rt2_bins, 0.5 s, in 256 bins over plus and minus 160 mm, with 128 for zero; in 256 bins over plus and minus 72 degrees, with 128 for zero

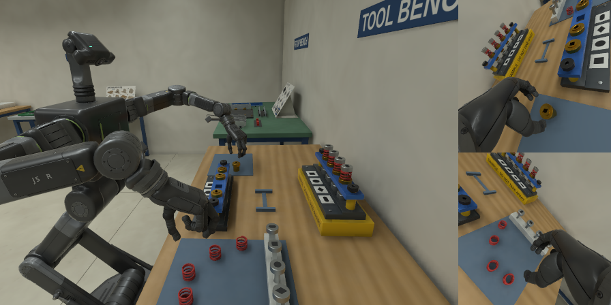R 463 -424 1021, 0 0 -100, 95 30 0, 44, tips 15 17 124, 24 76 125, 7 76 125, -10 41 67, -21 40 59. L 515 273 936, 0 0 -100, -71 71 -1, 52, tips 15 -13 124, 24 -80 125, 6 -80 125, -9 -41 66, -21 -39 59. Base. Camera 591 -853 1359, -9 93 -35, 100 8 -4

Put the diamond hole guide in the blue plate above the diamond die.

0 128 128 128 128 128 128 138 128 128 128 128 128 128 128 128 128 128 128 128 128 128 128 128 128 120 128 128 128 115 128 128 128 128 128 128 128 128 128 128 128 128 128 128 128 128 128 128
